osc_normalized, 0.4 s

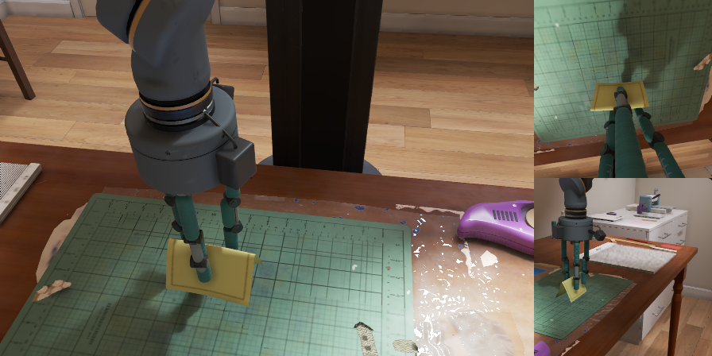R 663 -69 47, 0 0 -100, 58 -81 0, 43. Camera 1009 82 498, -72 -16 -68, -17 98 -4

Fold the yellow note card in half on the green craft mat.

[0.008, 0.000, 0.036, 0.000, 0.000, 0.000, 0.48]
